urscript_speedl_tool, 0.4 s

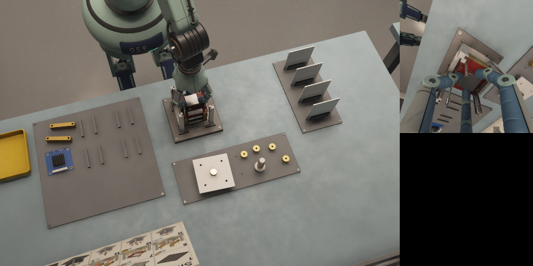R -24 1045 583, 0 100 -4, 29 -4 -96, 30, tips 0 -16 145, 23 13 146, -23 13 146. Base. Camera 1136, 0 91 41, 100 0 0

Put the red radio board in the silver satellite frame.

speedl(in_tool([0.002, 0.000, 0.024, 0.00, 0.00, 0.00]), a=5)
rq_move(229)
set_thumb([0.000, 0.000, 0.000])
set_index([0.000, 0.000, 0.000])
set_middle([0.000, 0.000, 0.000])
set_base([0.000, 0.000, 0.000])
